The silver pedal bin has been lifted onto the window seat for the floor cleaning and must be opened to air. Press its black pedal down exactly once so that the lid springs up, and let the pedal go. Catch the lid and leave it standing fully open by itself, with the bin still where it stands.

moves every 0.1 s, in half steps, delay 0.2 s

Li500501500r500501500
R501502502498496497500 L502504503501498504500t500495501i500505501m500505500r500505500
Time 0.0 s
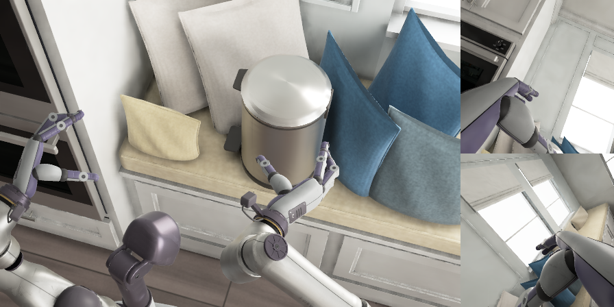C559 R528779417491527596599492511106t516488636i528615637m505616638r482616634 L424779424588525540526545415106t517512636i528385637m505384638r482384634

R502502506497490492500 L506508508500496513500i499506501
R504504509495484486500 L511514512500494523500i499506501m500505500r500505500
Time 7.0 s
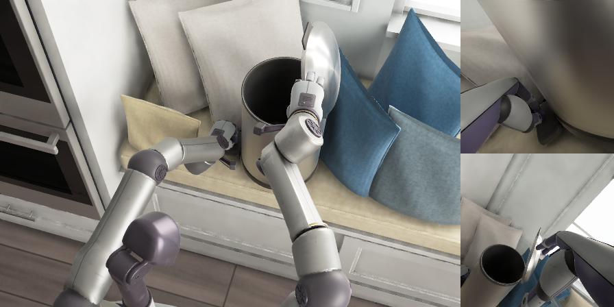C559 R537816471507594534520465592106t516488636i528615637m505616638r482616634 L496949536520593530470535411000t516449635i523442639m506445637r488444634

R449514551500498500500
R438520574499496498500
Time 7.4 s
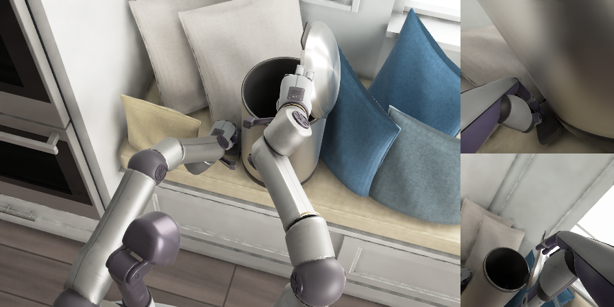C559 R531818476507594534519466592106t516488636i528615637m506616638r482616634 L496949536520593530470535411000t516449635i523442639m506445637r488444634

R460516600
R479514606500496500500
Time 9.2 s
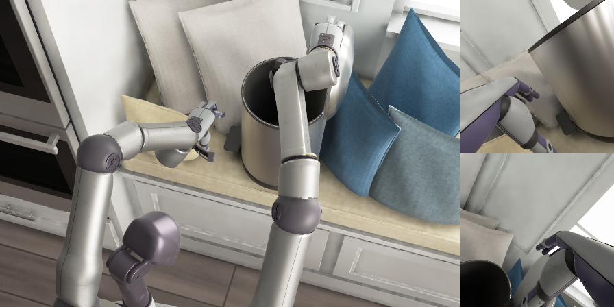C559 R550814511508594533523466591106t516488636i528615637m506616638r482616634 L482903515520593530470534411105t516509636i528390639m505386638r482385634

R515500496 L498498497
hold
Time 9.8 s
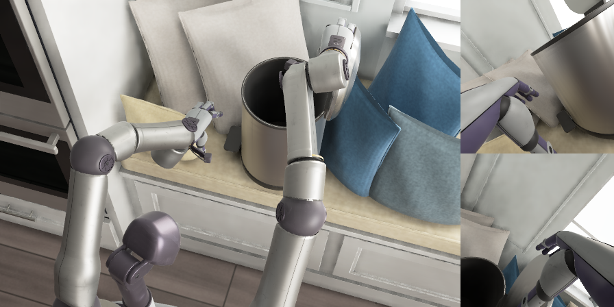C559 R556814509509594533526466590106t516488636i528615637m506616638r482616634 L480900512519594529470534411106t517512635i528385637m506384638r482384634

R451476435
R453480418
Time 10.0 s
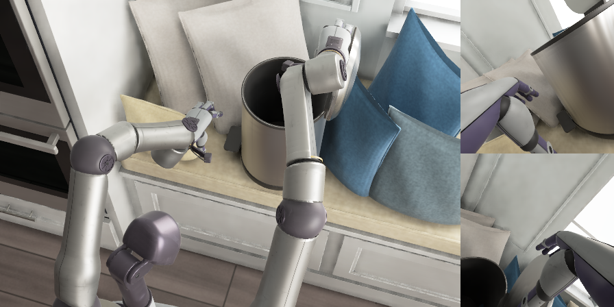C559 R553812506509594533526466590106t516488636i528615637m505616638r482616634 L480900512519594529470534411106t517512635i528385637m506384638r482384634

R461478405
R471486402
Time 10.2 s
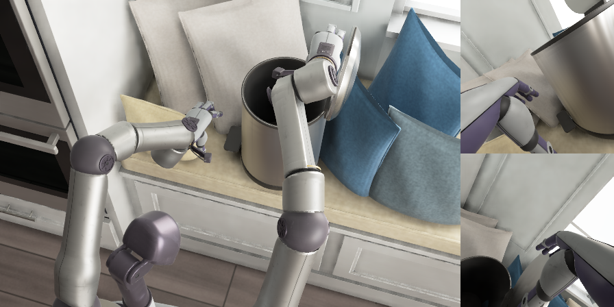C559 R548810499509594533526466590106t516488636i528615637m506616638r482616634 L480900512519594529470534411106t517512635i528385637m506384638r482384634

R482490396
R489492398
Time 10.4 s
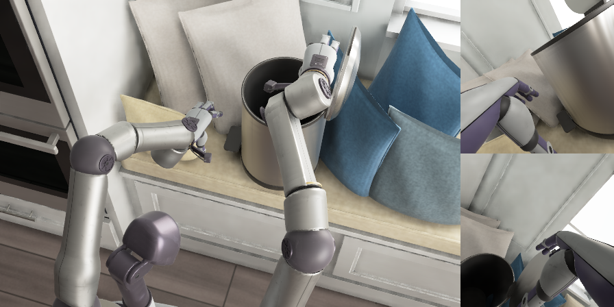C559 R544808488510594534526465590106t516488636i528615637m506616638r482616634 L480900512519594529470534411106t517512635i528385637m506384638r482384634

R493494415
R496498435
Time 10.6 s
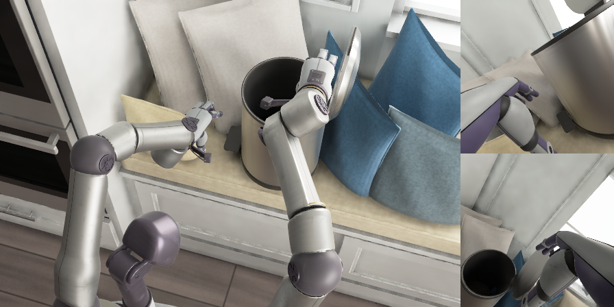C559 R542807477510594534526465590106t516488636i528615637m505616638r482616634 L480900512519594529470534411106t517512635i528385637m506384638r482384634

R499500466
R502500489
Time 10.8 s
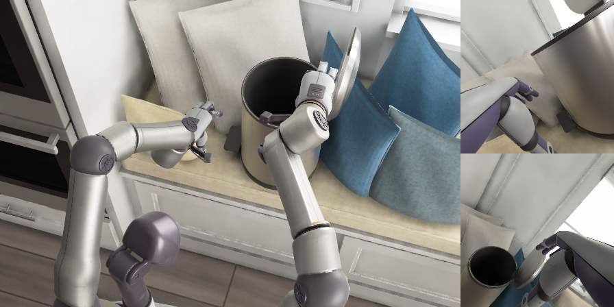C559 R542806470510594534526465590106t516488636i528615637m505616638r482616634 L480900512519594529470534411106t517512635i528385637m505384638r482384634

R500500500
hold
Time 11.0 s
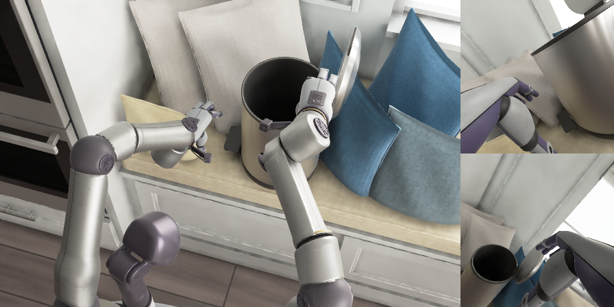C559 R542806465509594533526465590106t516488636i528615637m505616638r482616634 L480900512519594529470534411106t517512635i528385637m506384638r482384634

hold
hold
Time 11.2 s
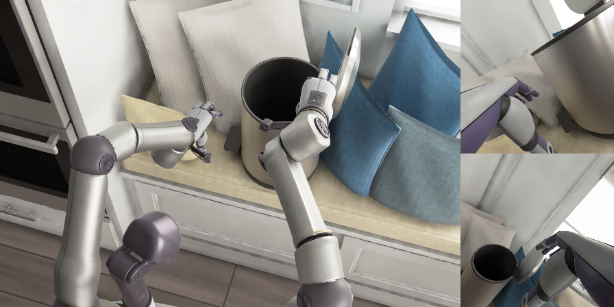C559 R542806465509594533526466590106t516488636i528615637m505616638r482616634 L480900512519594529470534411106t517512635i528385637m506384638r482384634

hold
hold
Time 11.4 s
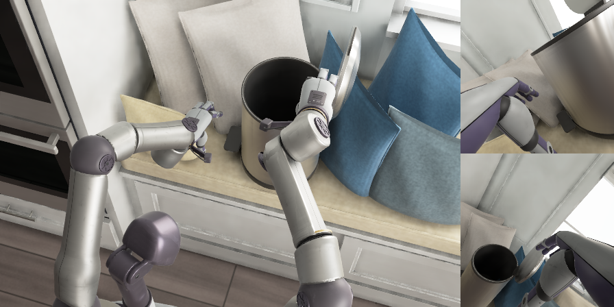C559 R542806465509594533526466590106t516488636i528615637m506616638r482616634 L480900512519594529470534411106t517512635i528385637m506384638r482384634

hold
hold
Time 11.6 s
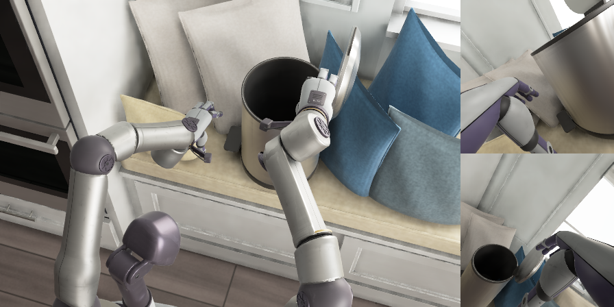C559 R542806465509594533526466590106t516488636i528615637m505616638r482616634 L480900512519594529470534411106t517512635i528385637m506384638r482384634

hold
hold
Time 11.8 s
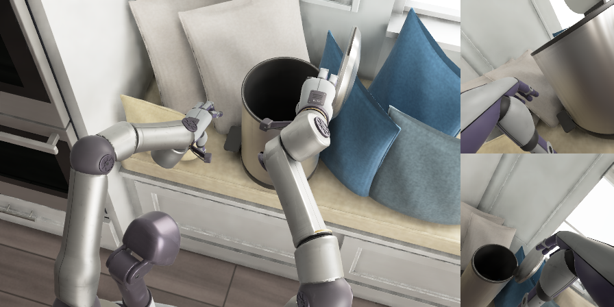C559 R542806465509594533526466590106t516488636i528615637m505616638r482616634 L480900512519594529470534411106t517512635i528385637m505384638r482384634

done
